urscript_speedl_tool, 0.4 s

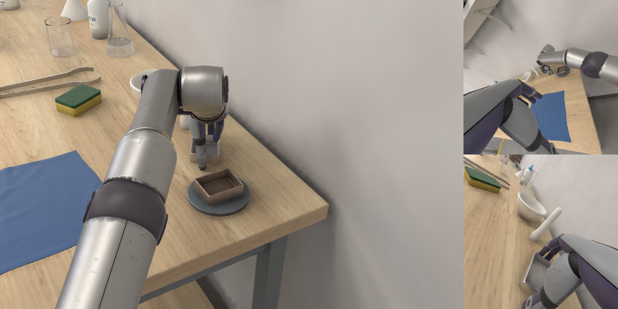R -33 586 855, 4 100 9, 3 -9 100, 87, tips 17 -1 137, 27 103 138, 6 103 138, -11 31 88. L -355 321 455, 0 100 0, -49 0 -87, 106, tips 17 12 136, 28 -115 137, 6 -116 138, -18 -116 134. Camera 606, 2 58 82, 100 -4 0

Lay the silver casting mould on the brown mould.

speedl(in_tool([0.000, 0.000, 0.000, 0.00, 0.00, 0.00]), a=5) # right
rq_move(83) # right
set_thumb([0.000, 0.027, 0.001]) # right
set_index([-0.003, -0.031, -0.001]) # right
set_middle([0.000, -0.007, 0.002]) # right
set_ring([0.000, -0.002, -0.003]) # right
speedl(in_tool([0.000, 0.000, 0.000, 0.00, 0.00, 0.00]), a=5) # left
rq_move(0) # left
set_thumb([0.000, 0.000, 0.000]) # left
set_index([0.000, 0.000, 0.000]) # left
set_middle([0.000, 0.000, 0.000]) # left
set_ring([0.000, 0.000, 0.000]) # left
